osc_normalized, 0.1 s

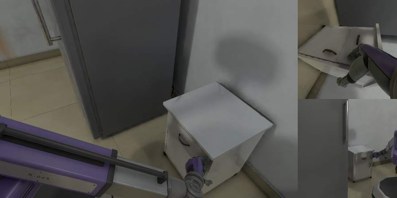R 363 -583 32, 44 -63 -65, 82 57 0, 46, tips 15 0 122, 16 86 122, 6 36 86, -9 31 78, -18 32 70. Camera -80 -477 798, 71 20 -67, 28 -96 0

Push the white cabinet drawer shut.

[0.002, -0.004, 0.002, 0.000, 0.000, 0.000, 0.03, 0.000, 0.000, 0.000, 0.000, 0.000, 0.000, 0.000, 0.000, 0.000, 0.000, 0.000, 0.000, 0.000, 0.000, 0.000]
